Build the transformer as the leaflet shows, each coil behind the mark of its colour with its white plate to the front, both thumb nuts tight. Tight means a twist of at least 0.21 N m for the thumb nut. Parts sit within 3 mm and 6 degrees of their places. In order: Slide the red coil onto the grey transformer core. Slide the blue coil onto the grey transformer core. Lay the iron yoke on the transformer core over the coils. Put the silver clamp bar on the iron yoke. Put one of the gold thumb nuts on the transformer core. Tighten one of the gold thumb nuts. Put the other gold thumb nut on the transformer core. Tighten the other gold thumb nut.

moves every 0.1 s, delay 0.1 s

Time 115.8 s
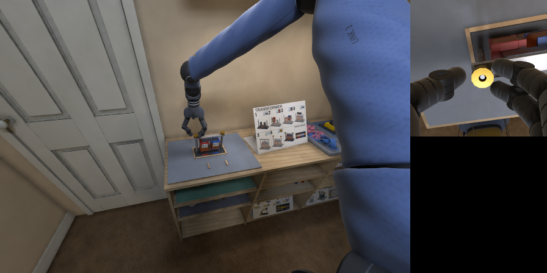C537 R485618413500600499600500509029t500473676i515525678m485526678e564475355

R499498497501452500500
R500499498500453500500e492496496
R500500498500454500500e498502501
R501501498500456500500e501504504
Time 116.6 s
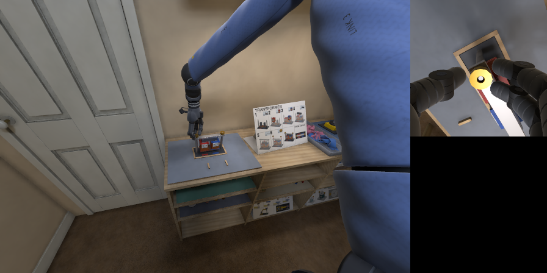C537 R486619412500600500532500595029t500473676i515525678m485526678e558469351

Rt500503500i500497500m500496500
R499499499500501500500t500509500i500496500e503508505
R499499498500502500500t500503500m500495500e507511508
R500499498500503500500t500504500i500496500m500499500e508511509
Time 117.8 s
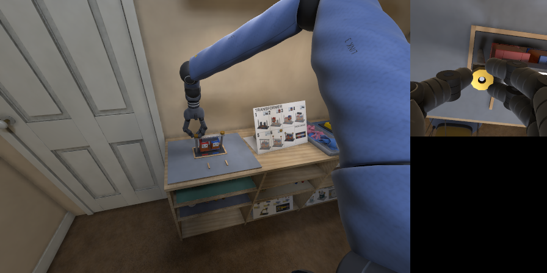C537 R485620413500600500598500519015t500482675i515517677m485522678e570484360

R500498499500550500500t500521490
R500497499500551500500i500486495
R500498499500549500500e507517509
R500498499500548499500
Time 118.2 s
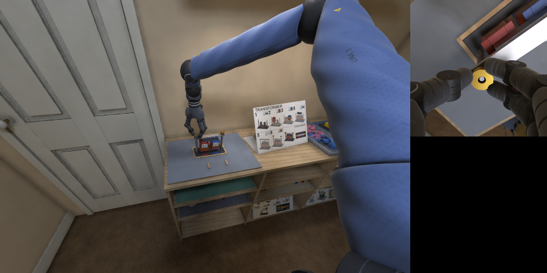C537 R486620414500600499579500439014t500482675i515516677m485521678e576492364

R500498499500549500500
R500498498501549500500e508517507
R500498498500550500500
R499498498500550500500
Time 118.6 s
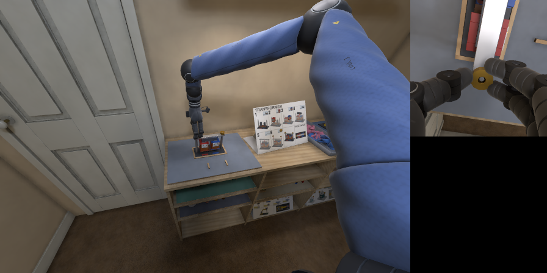C537 R487620414500600500525500403014t500482675i515516677m485521678e579497367

R499498498500549500500e505515506
R499498498500549500500
R498498498501547500500
R498498498501547500500e503513505
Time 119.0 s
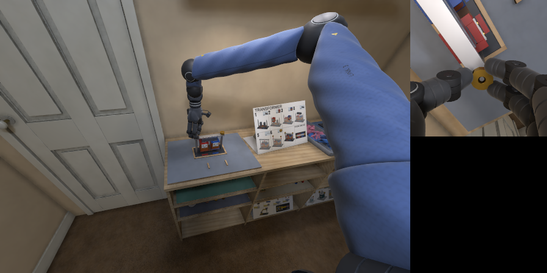C537 R487620413500600499453499412014t500482675i515516677m485521678e582504369

R498498498500547500500
R498498498500547500500
R498498498500547500500e501512504
R497498499500548500500
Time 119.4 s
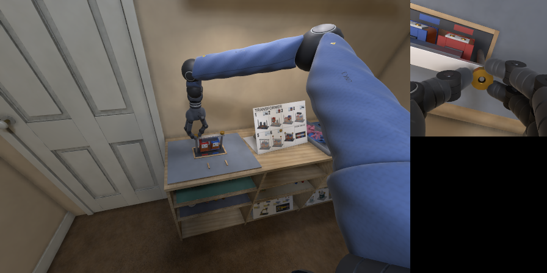C537 R487620413500600500407500464014t500482675i515516677m485521678e584509371

R497498499500547500500
R497498499500547500500e500511504
R497498499500547500500
R497498499500547499500e498505502
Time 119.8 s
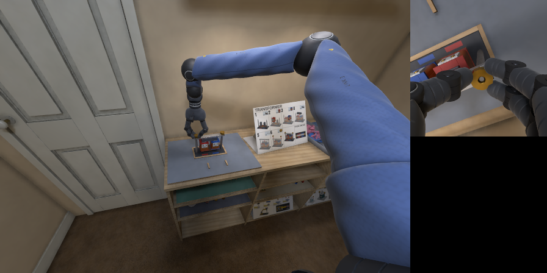C536 R487620412500600499409500542014t500482675i515516677m485521678e586515373

R497498500500546500500e496494499
R497498500501544500500
R497498500501544500500e499506502
R498498500500546500500
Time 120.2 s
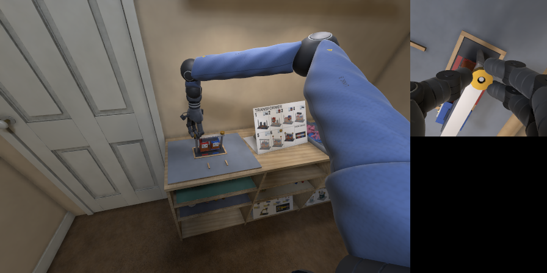C536 R486620412500600500449500586014t500481675i515515677m485521678e585514373

R498498500500540500500
R499498500500522500500
hold
Rt500522490i500488495m500482493
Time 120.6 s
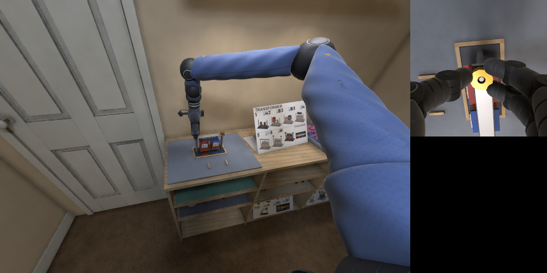C537 R486620412500600500493500600014t500481675i515515677m485521678e585517373

hold
R499497500500499500500t500514494i500493497m500489496e498497500
R499497500500498500500t500502499i500499499m500498499e497491498
R499497499500495500500t500499500i500501500m500501500e496488497
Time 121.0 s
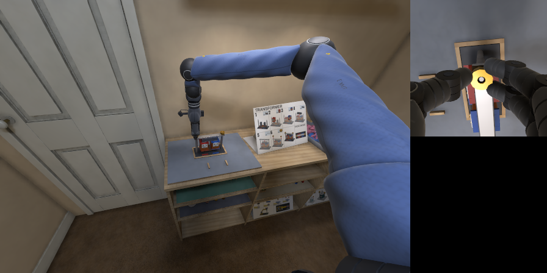C537 R486620412500600500492500600015t500481676i515516677m485521678e585515373

R500496499500491500500t500498500i500502500m500503500e497490497
R500496499500482500500t500497500i500503500m500504500e500497499
R501496498500468500500t500497500i500503500m500504500e500498499
R501497499500457500500i500503500e499494498
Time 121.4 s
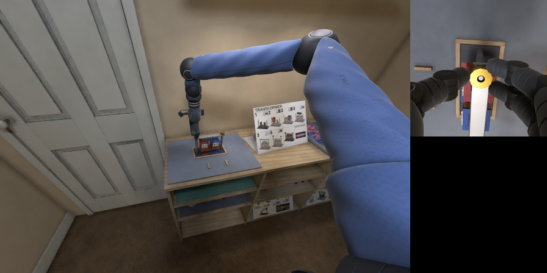C537 R486619412500600499471501596021t500478676i515519677m485524678e584512372

R501498499500453500500m500500499
R500498499500453500500m500499500e497491497
R500499499500452500500t500499500i500503500
R500498500501452500500t500498500e497490497
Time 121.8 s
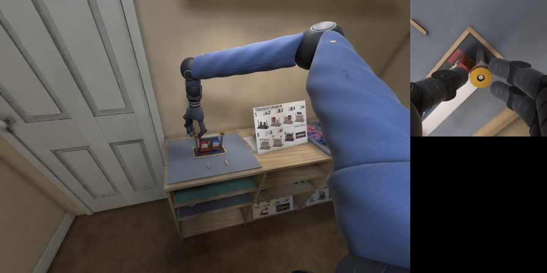C537 R487619412500600499416501554024t500476676i515521677m485525678e584508371

R501499500501453500500i500504500
R501499500500453500500t500498500i500502500e495489496
R500499500500453500500i500502500
R499498501500453500500i500501501
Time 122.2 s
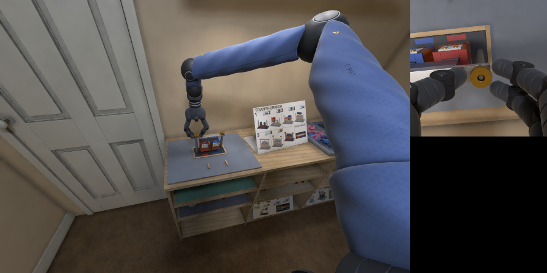C537 R487619412500600500403500476028t500474676i515525677m485525678e582501368

R499498501500453500500e493489497
R499498500500452500500
R498498500501451500500e491488496
R498498500501451500500
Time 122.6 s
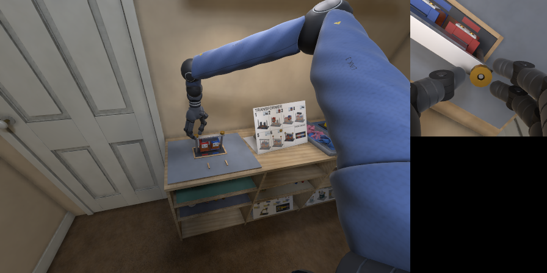C537 R487619413500600499436500423029t500474676i515526678m485525678e580497367

R498498500500450500500e490487495
R498499499500450500500
R498498500500451500500e489487494
R498499499500451500500
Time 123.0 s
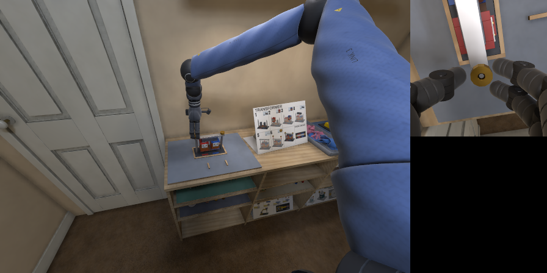C537 R486619414500600499506499400029t500474676i515526678m485525678e576491364

R497498499501451500500
R498499498500450500500e488486494
R498498498500450500500
R498498498500450500500
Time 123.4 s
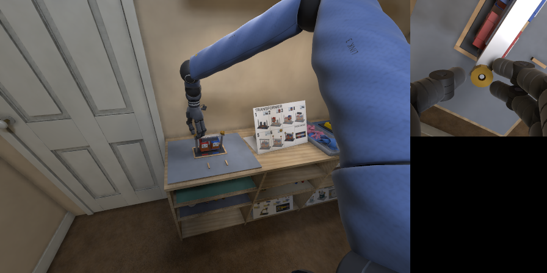C537 R486619414500600499579499438029t500474676i515526678m485525678e569482360

R498498498500449500500e486486491
R498498497500449500500
R499499497500448500500
R500499497500449501500e485486491
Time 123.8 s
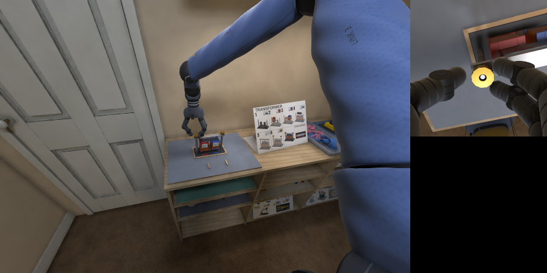C537 R485618413501600500600499502029t500474676i515526678m485525678e565477356

R500499497500450501500
R499499497500451500500
R500500497500460500500e492497498
R500500498500479500500
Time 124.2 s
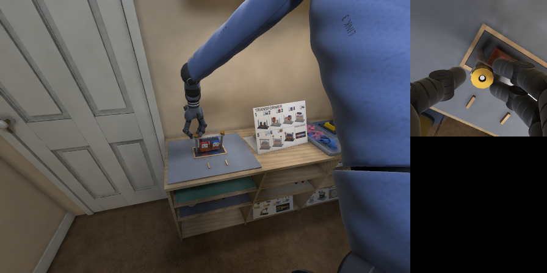C536 R485619412501600500572500570029t500474676i515526678m485525678e558470351

hold
R499499499
hold
hold
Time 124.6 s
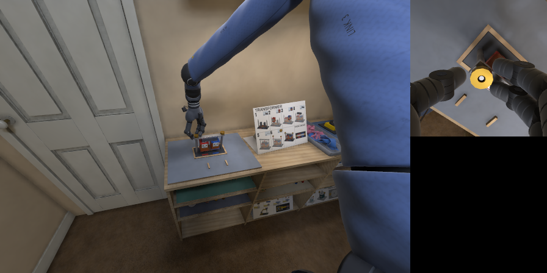C537 R485619412500600499564500577029t500474676i515526678m485525678e557470351

R501499497500501500500t500501501i500497500m500498500e506506505
R502499496500502500500t500510501i500489500m500489500e511509507
R502499497500503500500t500511500i500488500m500488500e511510508
R500499499500507500500t500501499i500499499m500500499e512514510
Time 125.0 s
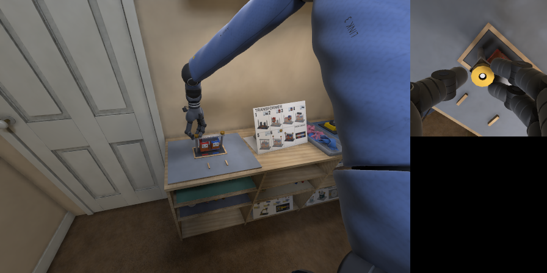C536 R486620412500600499565500576021t500478677i515522679m485520678e560471352

R498499498500523500500t500504496i500494496m500498497e526532521
R497499498500540500500t500514492i500488494m500492495e535547529
R498499500500549500500t500520491i500482493m500485494
R498498499500550499500t500517492
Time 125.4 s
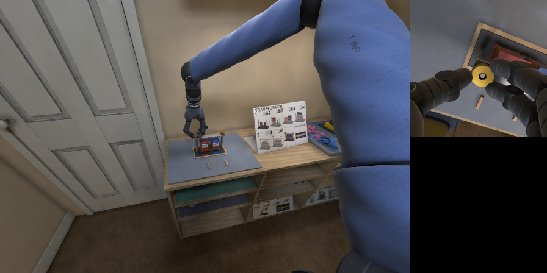C537 R486620412499600499590501543016t500481674i515522678m485519676e571482359

R497498499500550499500t500519492i500482494m500486495
R497498500500549500500
R498498500500550500500i500481493
R499498500500550500500
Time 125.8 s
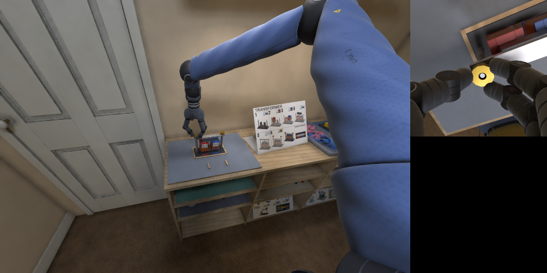C537 R485620412500600500592500460015t500482674i515521678m485517676e577493365

R499498500500549500500e504516507
R499498500500549499500
R499498500500550499500
R499498500500550500500
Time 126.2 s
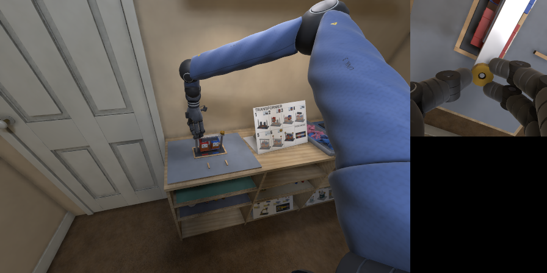C537 R485620413500600500549500413014t500482675i515521678m485517676e578498367

R500498500500549500500e505515506
R500498500500549500500
R500498500500549500500
R500498499500549500500e505515505
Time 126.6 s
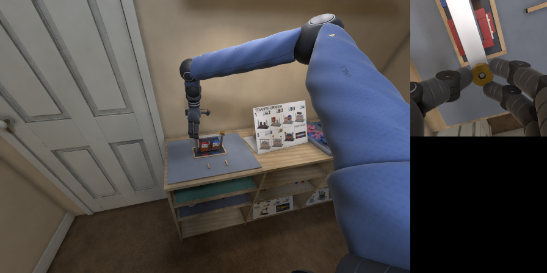C537 R486620414500600500476500403014t500482675i515521678m485517676e581504370

R500499499500549500500
R500498499500546500500e502506502
R500498499500537500500e498491497
R499498499500529500500e494482494
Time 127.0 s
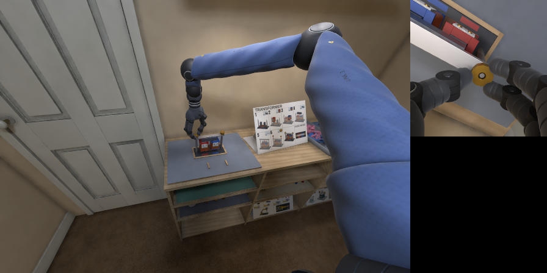C537 R487620414500600499416500445014t500482675i515521678m485517676e582507370

R499498499500527500500e496489496
R500498499500527500500
R500498499501527500500e500499500
R499498499501523500500e497492497
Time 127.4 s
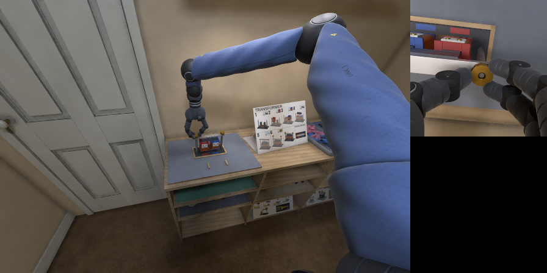C537 R487620414500600499402500478014t500481675i515521678m485516676e582504369

R499498498500516500500t500517492i500482493m500492497
R499499498500511500500t500518492
R499499499500510500500t500519492i500482493m500491497
R499499499500509500500e501502501
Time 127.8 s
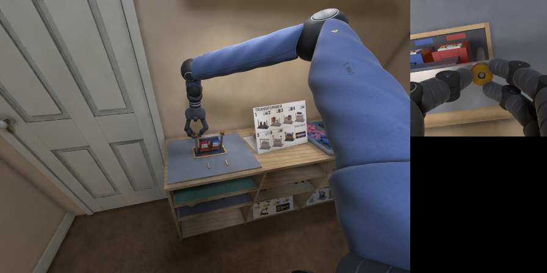C537 R487620413500600500400500501014t500482675i515520678m485516676e581502369

R499499499500509500500m500489496
R499499499500509500500
R499499499500510500500
R499499499501510500500
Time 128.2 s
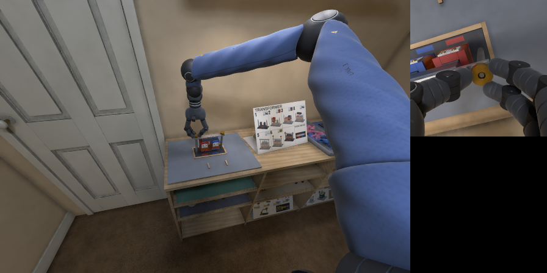C536 R487620413500600499401501514014t500482675i515520678m485516676e581502369

R499499499501509500500
R499499499500509500500
R499499499500498500500
hold
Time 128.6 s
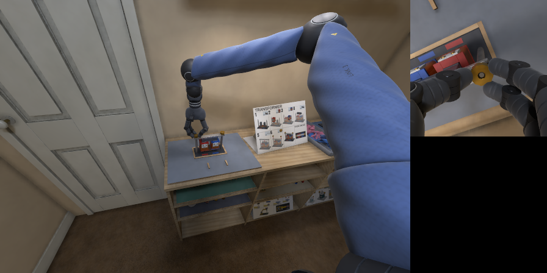C537 R487620413501600500403501525014t500481675i515520678m485516676e582504369

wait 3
Rt500513495i500488496m500493498
R499498499t500503499i500497499m500498499
Rt500499500i500501500m500501500
Rt500498500i500502500m500502500
Rt500497500i500503500m500503500
Rt500495500i500504500m500506500
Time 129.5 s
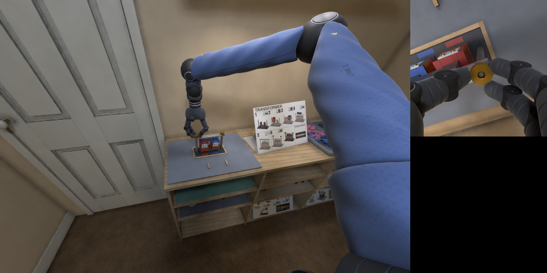C537 R487619413501600500402501520019t500479675i515523678m485518677e582503369

Rt500493501i500505500m500508501
Rt500495501i500503500
Rt500497501
hold
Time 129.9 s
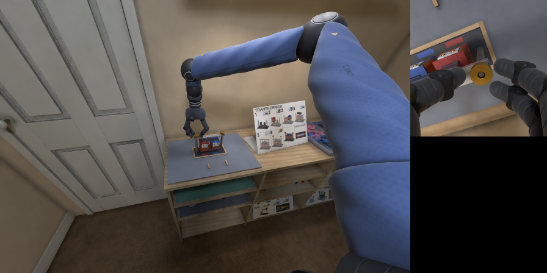C537 R487619413500600500402500521032t500472676i515527678m485526678e582503369

hold
Rt500499500m500501500
R500498499
R500497499
R499494498
R499487498e498492497
R503480499500499500500e498479491
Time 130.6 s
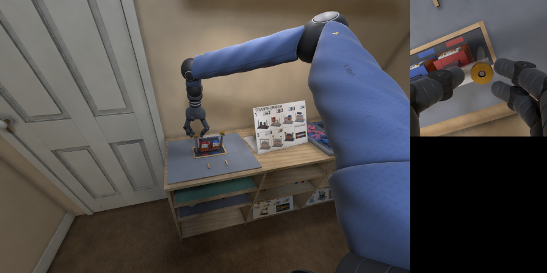C537 R487618413500600500402500521033t500472676i515527678m485527678e582501368

R514479502500497500500e507477487
R527482504500495501500e520485487
R541490507500494501500e531495489
R549498509500492500500e535500490
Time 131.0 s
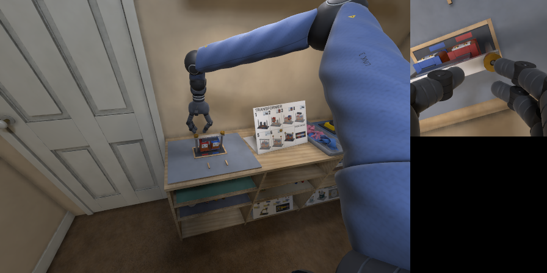C536 R496610415500600500401500515033t500472676i515527678m485527678e591493362

R551505509500491499500
R548509508500491499500
R542513507500492500500e532517496
R534515505501494500500
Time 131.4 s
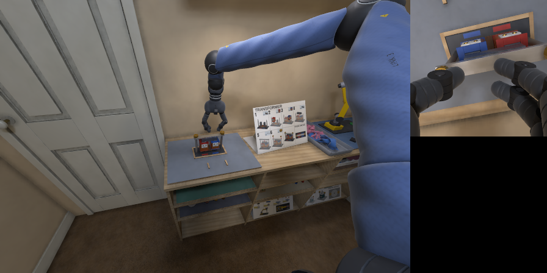C537 R515613419500600500400500504033t500471676i515527678m485527678e602495359

R525515504501496499500
R514511502500497499500
R505505500
hold
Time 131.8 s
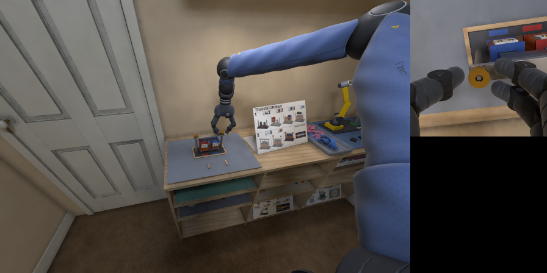C537 R526619421499600500400499496033t500471676i515527678m485527678e610500358

hold
hold
R499499502500501500500t500505500i500494500m500495500
R498499504500502500500t500511500i500488500m500489500
